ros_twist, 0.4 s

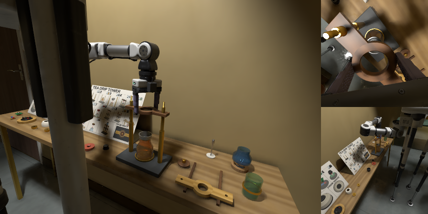R 485 -151 249, 0 0 -100, 79 -61 0, 83. Base. Camera -72 -369 432, 92 26 -28, 29 -96 6

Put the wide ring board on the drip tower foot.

twist: {linear: {x: 0.001, y: 0.000, z: -0.024}, angular: {x: 0.00, y: 0.00, z: 0.00}}
gripper: {position: 0.070}
cmd_vel: {linear: {x: 0.000, y: 0.000}, angular: {z: 0.000}}
